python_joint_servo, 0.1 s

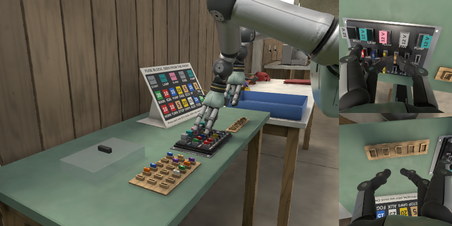R joints 127 62 -121 130 -74 16 77, 416 -270 101, 2 12 -99, 18 98 12, 20, tips 0 -20 145, 23 96 135, 0 18 146, -23 103 129. L joints 115 1 -116 105 -67 9 -88, 478 -12 53, 18 10 -98, -15 -98 -12, 0, tips 0 8 144, 23 -78 145, 0 -8 146, -23 -78 145. Torso joints 679. Base. Camera 262 951 373, 36 -90 -26, -93 -37 -1
right.servo_j([2.216, 1.076, -2.116, 2.266, -1.290, 0.274, 1.336])
right.gripper.move(0.020)
right.move_thumb(0.000, -0.020, 0.145)
right.move_index(0.023, 0.096, 0.135)
right.move_middle(0.000, 0.018, 0.146)
right.move_ring(-0.023, 0.103, 0.129)
left.servo_j([2.013, 0.021, -2.017, 1.835, -1.177, 0.163, -1.539])
left.gripper.move(0.000)
left.move_thumb(0.000, 0.008, 0.144)
left.move_index(0.023, -0.078, 0.145)
left.move_middle(0.000, -0.008, 0.146)
left.move_ring(-0.023, -0.078, 0.145)
torso.move(0.679)
base.move(0.000, 0.000, 0.000)

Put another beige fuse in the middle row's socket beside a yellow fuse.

right.move_thumb(0.000, -0.019, 0.144)
right.move_index(0.023, 0.100, 0.132)
left.servo_j([2.007, 0.020, -2.019, 1.839, -1.175, 0.156, -1.534])
left.gripper.move(0.001)
left.move_thumb(0.000, -0.014, 0.132)
left.move_middle(0.000, 0.026, 0.124)
